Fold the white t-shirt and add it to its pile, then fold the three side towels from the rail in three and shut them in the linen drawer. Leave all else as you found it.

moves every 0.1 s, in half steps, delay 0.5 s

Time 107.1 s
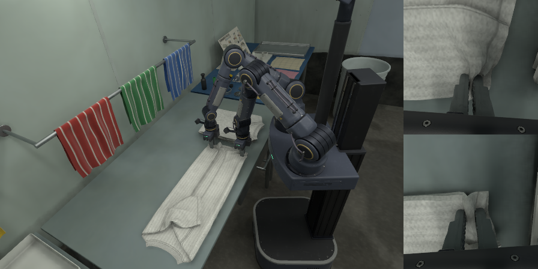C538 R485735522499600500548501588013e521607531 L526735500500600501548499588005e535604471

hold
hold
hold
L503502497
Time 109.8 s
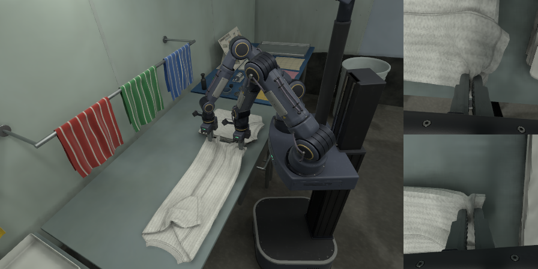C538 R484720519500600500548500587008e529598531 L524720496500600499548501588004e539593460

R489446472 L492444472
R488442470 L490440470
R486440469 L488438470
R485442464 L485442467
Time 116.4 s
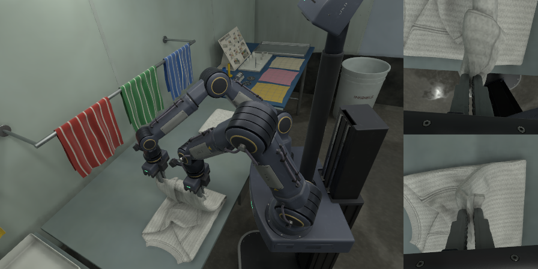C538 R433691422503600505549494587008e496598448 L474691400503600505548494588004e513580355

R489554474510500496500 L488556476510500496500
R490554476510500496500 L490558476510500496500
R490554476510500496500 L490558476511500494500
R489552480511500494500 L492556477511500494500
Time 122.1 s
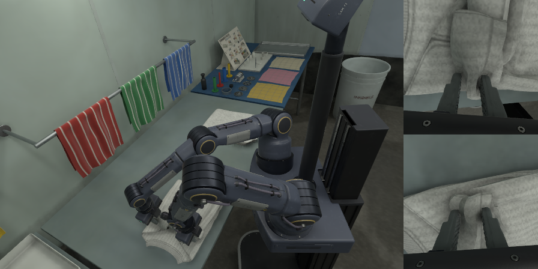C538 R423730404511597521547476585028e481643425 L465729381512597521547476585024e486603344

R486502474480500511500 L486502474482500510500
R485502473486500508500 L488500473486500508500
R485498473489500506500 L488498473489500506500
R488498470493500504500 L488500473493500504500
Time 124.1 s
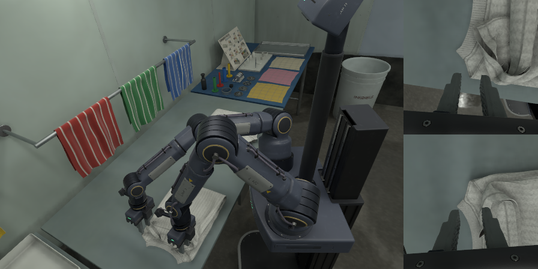C538 R414718387493599488547514587028e481632430 L455719364493599488548514587024e495591363

R508498506500500500472 L503498509501500504476
R513498510 L504498516504502507500
R521496519499500499500 L504498527507502513500
R528496526 L504498538511502517500
R534494531500500497500 L502496548514502523500
R539494534 L502496554517504526500
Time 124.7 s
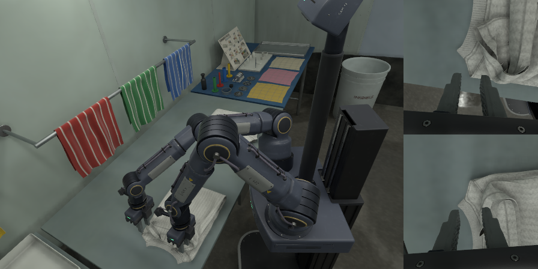C538 R414718387493599488547514587028e481632430 L455718364493599488548514587024e496591362

R542496537501500496500 L505496557517504526500
R543496539501500496500 L505496557517504526500
R539500537 L507500552515504524500
R538506536500500497500 L511508551513504521500
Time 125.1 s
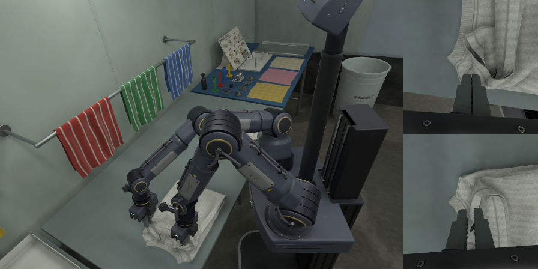C538 R417718390494599487548514587008e482626433 L456718369485599493548513587000e498589364

R534516534 L512516547510502516500
R528524531 L511522543506500509500
R522530526 L508530534
R517532517 L505534526501500501500
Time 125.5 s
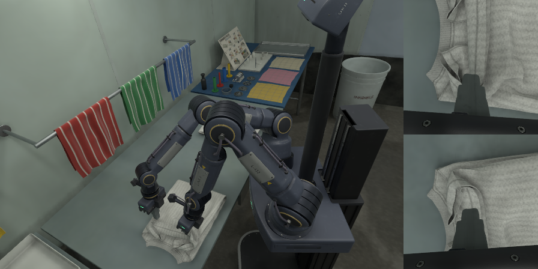C538 R426717398497599488548512587000e485617438 L456717381466594506548512587000e501588373

R508532509 L501536513
R501530501 L500530503
R497522491 L496522490
R495516483 L493516482
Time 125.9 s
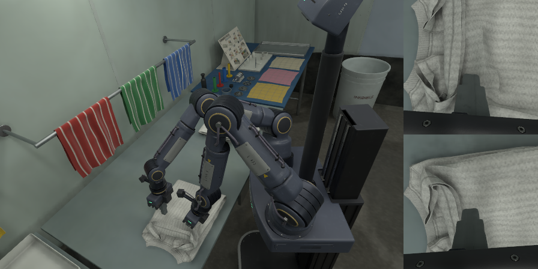C538 R432721405498599488548512587000e486613442 L458721390457590512548511587000e501592388

R490508476 L489508474
R488504473 L488504473
R486502472 L488502473
R486502472 L488500473
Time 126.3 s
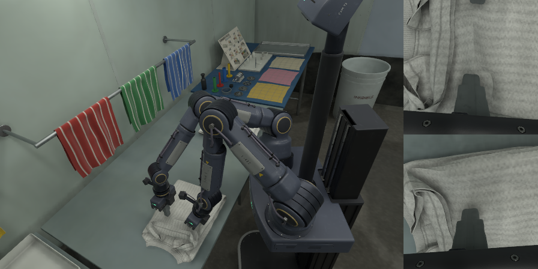C538 R433727406498599488548511587000e484615443 L458728393457589512547511587000e497598395

R488500473 L485500473
R486500472 L486500472499500501500
R486500472499500501500 L486500472
R488502473 L485500473497500503500
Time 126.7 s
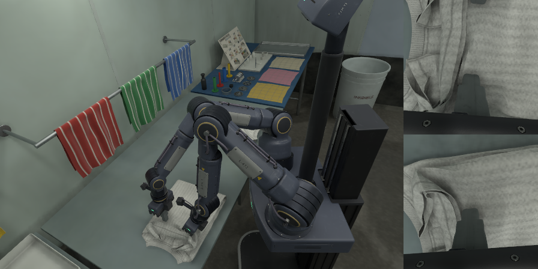C538 R431730401498599488548511587000e483619439 L455730388457589512547511587000e493601391

R486502472496500501500 L483500472496500501500e490506490
R486502472496500501500 L486500472496500501500
R485500473494500503500 L488500470496500501500
R486500472 L488500470496500504500
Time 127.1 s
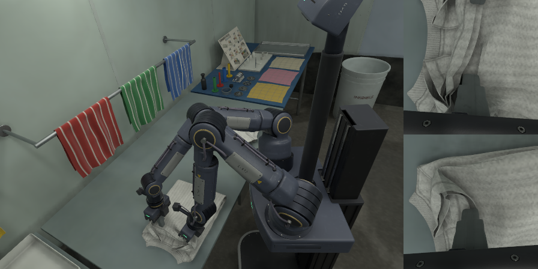C538 R427730395498599488548511587000e482624436 L452731382457589512548511587000e490601385

R485498473497500503500 L486500472
R488494473497500503500 L488496473497500503500
R489486477497500503500 L492486477496500501500
R490476482497500503500 L497474483
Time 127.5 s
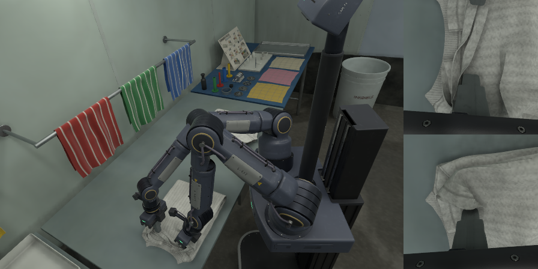C538 R424731389497599486548514587000e482628433 L449731376456589510548514587000e488602382

R492462491 L502462487
R494452497 L506454489
R496450499 L507452493
R499458501 L509458497
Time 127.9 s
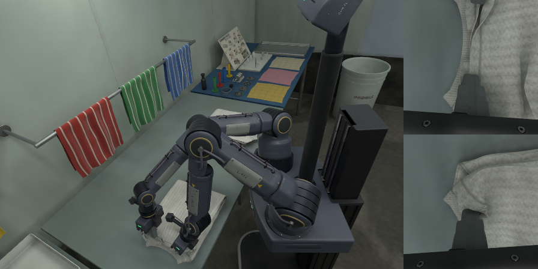C538 R421730383496599484548516586000e481633430 L446731370454588508547517586000e486603379

R499466504 L504468499
R501478504 L503478500
L501488499
R501496501
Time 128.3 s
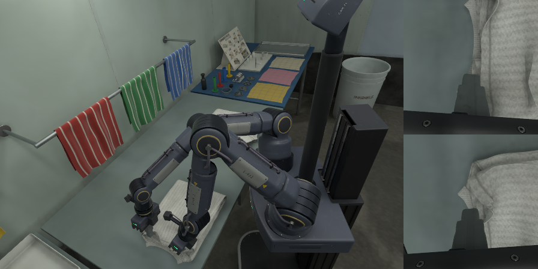C538 R419723381495598483547518586000e482631429 L446723367454588507547518586000e491596373

hold
hold
R507498510500500500540 L508498511499500499540
R513498521500500500540 L514500523497500497540
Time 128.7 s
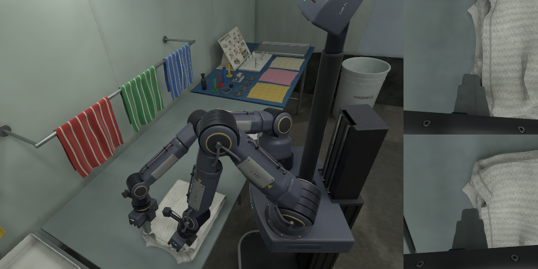C538 R419717382495598483547518586000e483628430 L446717366454589507547518586000e496591368

R518498541500500500540 L525500537497500494540
R525500557500500500540 L535500550497498491540
R530500571500502500540 L545500563496498490530
R533498580503500500533 L550500571493498487500
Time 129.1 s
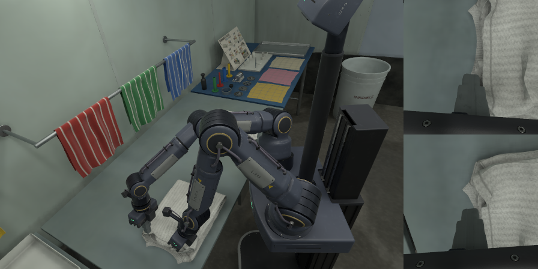C538 R418717382495598483547518586000e483628430 L446717366454589507547518586000e497590368

R535498584503500500500 L552500573493498487500
R536500585 L553500574494498486500
R539500585 L552500573494498486500
R537500581503500500500 L549498573496498487500
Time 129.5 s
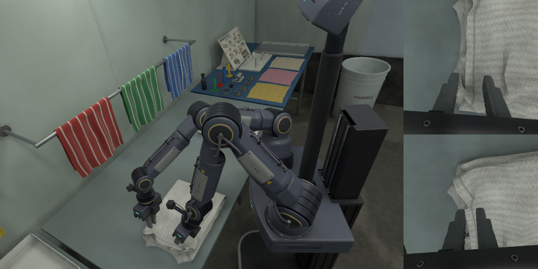C538 R422717390495598483547517586021e484622435 L452717374458591505547517586038e499589374

R537500581 L552500573496498487500
R537500581503500500500 L552502573494498486500
R537500584 L552500575494498486500
R537500581503500500500 L550498574494498486500
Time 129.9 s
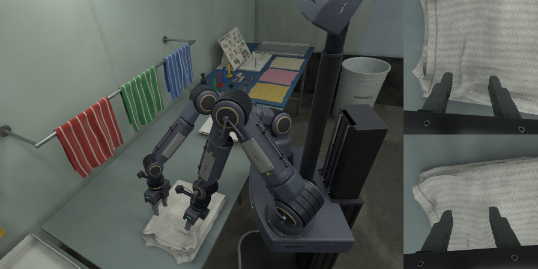C538 R429717408494599484548517586046e486611445 L462717389467594500548516586046e507588388

R537500581e516482554 L550500574496498487500
R536500580503500500500e516484554 L550502571496498487500
R533500580 L550502571494498486500e504512521
R532502575503500500500 L550504568494498486500e500514523
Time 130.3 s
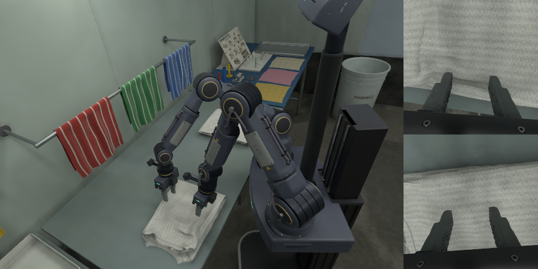C538 R437717425494599486548515587046e489604456 L472718405476597496548515587046e514588397

R529510567 L545510563497500489500e500520528
R526518555 L536518554499500490500
R521528538501500499500 L525528537
R514534523 L515536524
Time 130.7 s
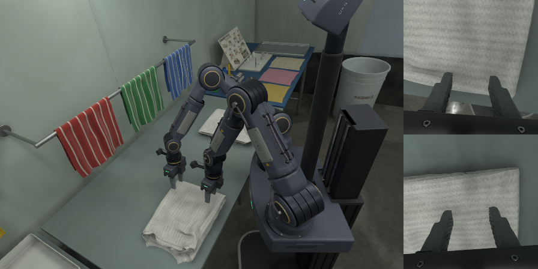C538 R444718442494599487548514587046e493599467 L482718420485599492548514587046e519589403

R510534510 L508536511500500500500
R507530504 L506530503
R503520500 L504520499
R501512499 L503512497
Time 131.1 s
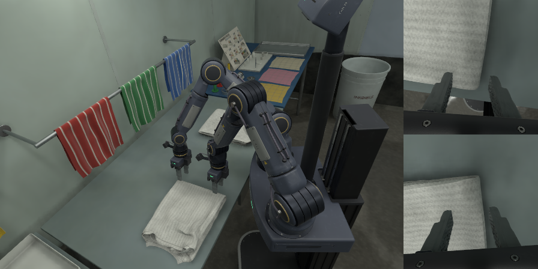C538 R449720454494599488548514587046e496598475 L490720431493599489548513587046e519593409

R500504497 L501506499
hold
hold
R501498499
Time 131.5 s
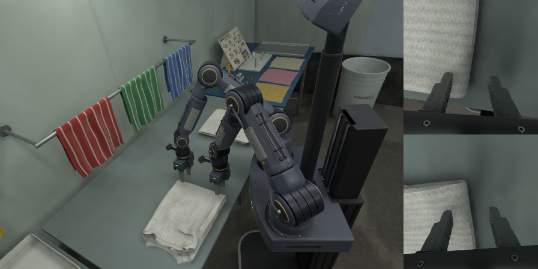C538 R451727457494599488548513587046e493602477 L492728435494599489548513587046e518598415

hold
hold
R501498496 L501498496
R500498494
L501498496
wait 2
R501500496 L501500496
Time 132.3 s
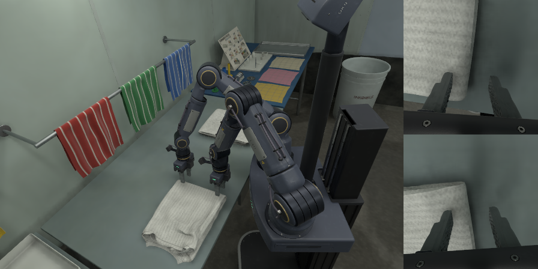C538 R450729457494599488548513587046e492603477 L492729435494599489548513587046e517600416

R500500494 L499502493
R496502490 L496502487
R493504487503502500500 L496504484501500499500
R492510486 L496506484
R493512487 L497510486
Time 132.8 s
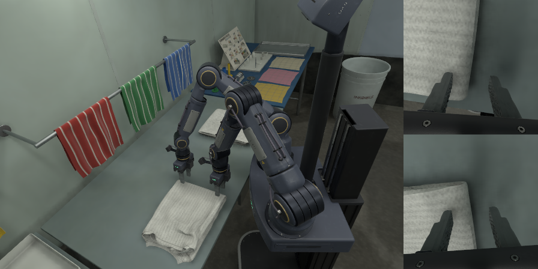C538 R450729457494599488548513587046e492603476 L492729434494599489548513587046e517600416

R497514491 L499514490
R500514494 L501516493
R500510497 L501512496500498500500
R501506499 L500506497
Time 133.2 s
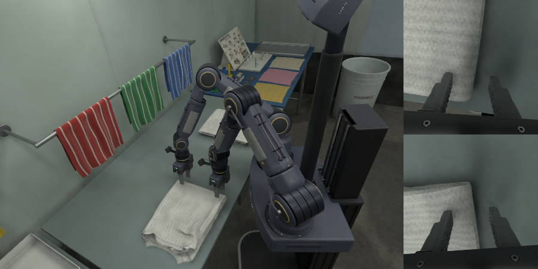C538 R449729455494599489548512587046e491604475 L491730433494599489548512587046e516600415

hold
hold
R501500499
hold
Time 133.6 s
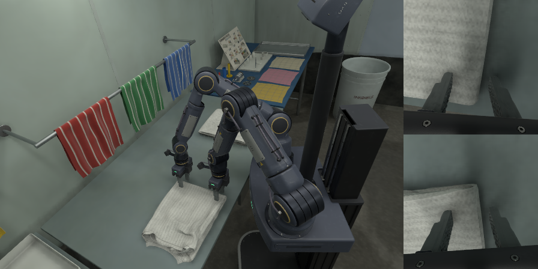C538 R448732454494599489549512587046e488606472 L490732431494599489548512587046e514601415

hold
R501500499 L501502499
R501502499 L501504499
R501504499 L501504499
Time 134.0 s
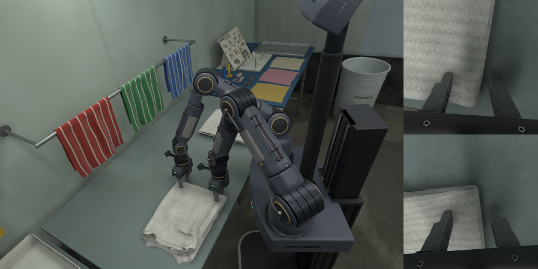C538 R448733454494599489549512587046e488607472 L490733430495599489547512587046e514602416

R501504499 L501504499
R503504497 L501504499
R503504497 L501504499
L501504499
R501502499
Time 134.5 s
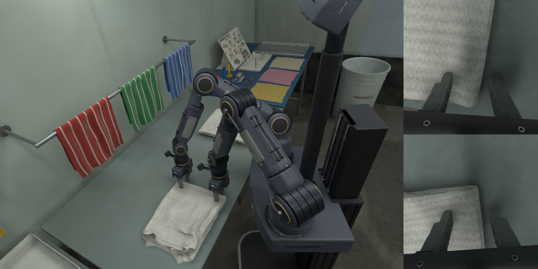C538 R448734454494599489549512587046e488607472 L490734430495599489547512587046e513603416

R501502499
L501502499
R501504499
L500502497
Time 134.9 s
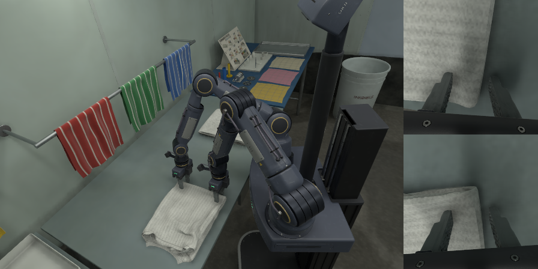C538 R448735453494599489549512587046e487608472 L490735430495599489547512587046e513603417

L500502497
hold
L501502499
hold
hold
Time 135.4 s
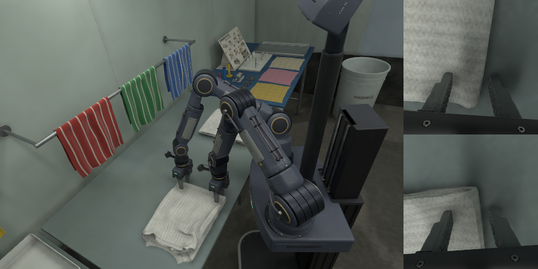C538 R448735454494599489549512587046e487608472 L490735430495599489547512587046e513604417

R503502497501500499497 L501502499500500500497
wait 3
R503504500500500500497 L501502499503502500497
hold
R503502500501500499497 L503502500501500499497
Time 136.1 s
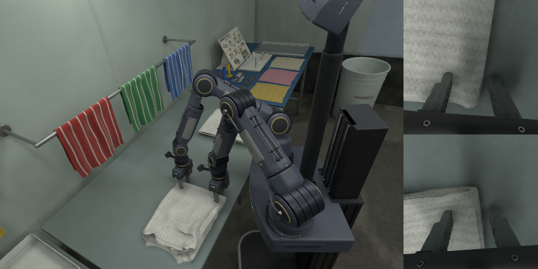C538 R448735453494599489549512587046e487608472 L490735430494599489547513587046e513604417

hold
R503504500501500499497 L503504500500500500497
hold
R504504501503500500497 L503502500503500500497
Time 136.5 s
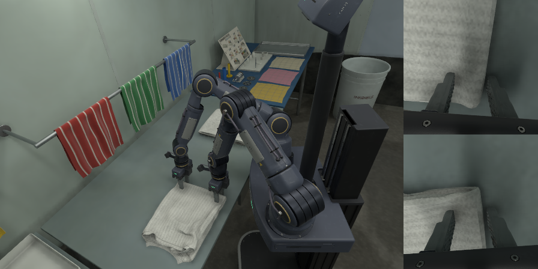C538 R448735453494599489548513587041e487608472 L490735430494599489548512587041e513604417

hold
R504504501501500499497 L503504500501500499497
L503504500500500500500
R504506501501500499497 L503504500500500500497
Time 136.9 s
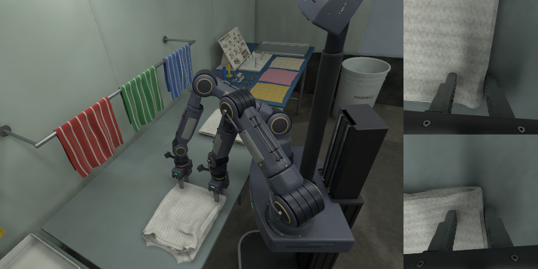C538 R448735453494599489548513587036e487608472 L490735430494599489548513587036e513604417

hold
R504504501501500499497 L503504500501500499497
hold
R504504501501500499497 L504504501503500500497
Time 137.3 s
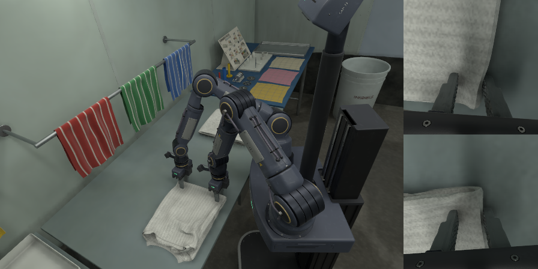C538 R448735453494599489548512587032e487608472 L490735430495599489548512587032e513604417

hold
R504506501501500499497 L503504500501500499497
hold
R503504500500500500497 L503504500500500500497
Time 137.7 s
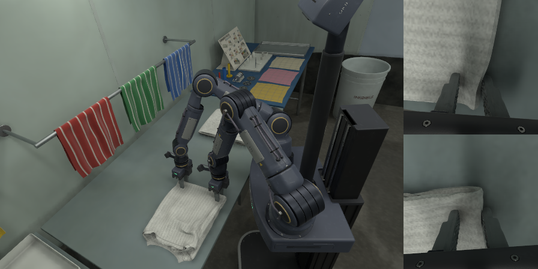C538 R448735453494599489548512587028e487608472 L490735430494599489547513587028e513604417

hold
R503504500501500499497 L503502500501500499497
L503504500501500499500
R504504499501500499497 L503504500501500499497
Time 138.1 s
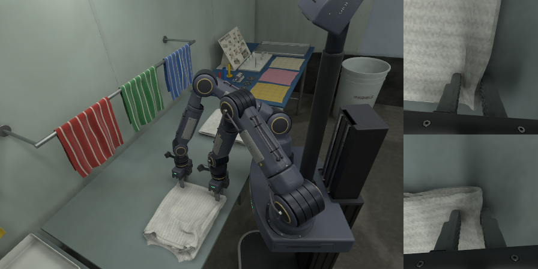C538 R448735453494599489548512587026e487608472 L490735430494599489547512587025e513603417

hold
R503506500500500500497
L501504499501500501497
hold
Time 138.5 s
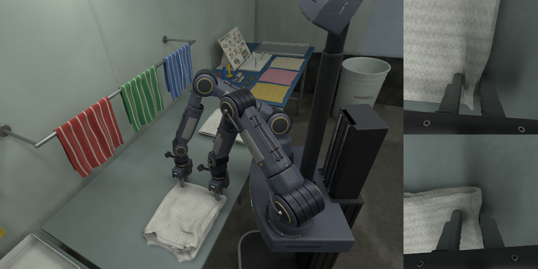C538 R448735453494599489548513587023e487608472 L490735430494599489547513587022e513603417

hold
hold
R504504499501500499490 L504504499501500499490
R504504499501500499490 L504504499501500499490
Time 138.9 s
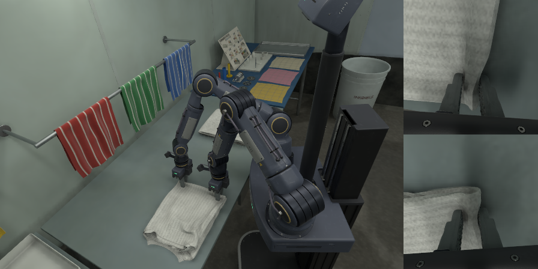C538 R448735453494599489548512587020e487608472 L490735430495599489547512587019e513604417

R503506500501500499494 L503504497500500500494
R503506500500500500494 L503504497500500500494
R504506499500500500494
hold
